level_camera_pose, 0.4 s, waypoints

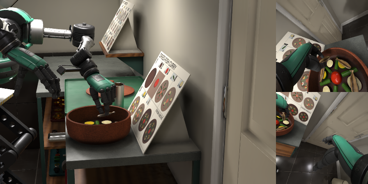R -289 335 1197, 1 100 0, 100 -1 -9, 96, tips 15 -12 123, 21 106 124, 4 106 125, -13 107 122, -28 104 102. L -119 478 1458, 18 98 -11, -62 20 76, 8, tips 15 -31 124, 15 -61 125, 7 -45 63, -10 -43 56, -22 -42 51. Base. Camera 582, 0 27 96, 100 0 0
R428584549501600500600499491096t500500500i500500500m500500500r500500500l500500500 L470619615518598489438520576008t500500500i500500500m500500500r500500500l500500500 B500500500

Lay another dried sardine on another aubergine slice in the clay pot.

R428584549500600500600500491096 L472622614517598490437519575000t501492497i501507497l501501500
